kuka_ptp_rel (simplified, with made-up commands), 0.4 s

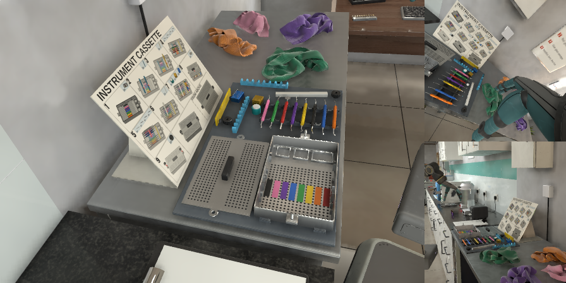R joints 26 -20 -4 88 17 80 -28, 351 -102 331, 0 0 -100, 100 0 0, 81, tips 13 -10 103, 18 89 104, 3 89 105. Torso joints 480. Base. Camera 213 773 642, 48 -57 -67, -82 -56 -11

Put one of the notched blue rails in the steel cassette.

PTP_REL {A1 -0.02, A2 0.30, A3 0.08, A4 -0.16, A5 -0.03, A6 -0.09, A7 0.07}
SET_base({forward 24.4, left -6.1, turn_left 0.00})
